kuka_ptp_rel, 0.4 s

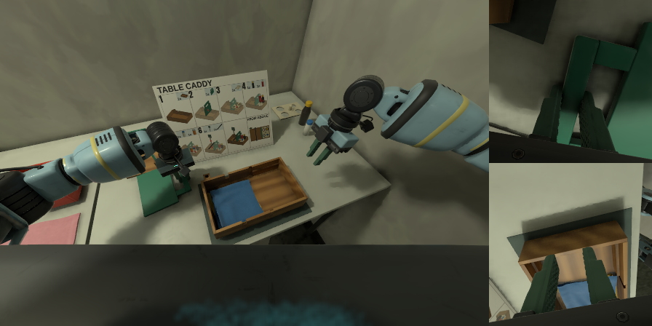R joints 96 50 -79 101 96 -87 -59, 470 -220 146, -9 23 -97, -94 -34 0, 27. L joints 78 43 -76 97 69 -87 81, 480 232 13, 0 0 -100, -48 88 0, 19. Torso joints 476. Base. Head 0 52. Camera 140 0 540, 62 0 -79, 0 -100 0

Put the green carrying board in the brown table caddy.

L: PTP_REL {A1 -1.35, A2 4.56, A3 3.18, A4 5.67, A5 1.62, A6 4.31, A7 -0.41}
L: GRIP(0.0)
